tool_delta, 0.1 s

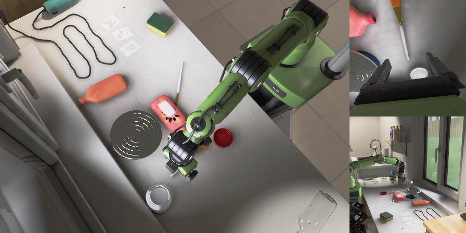R 60 1015 245, 1 100 0, 68 0 -73, 94. Camera 1844, 4 92 38, 100 -5 0

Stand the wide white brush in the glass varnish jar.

R498499505500499499500
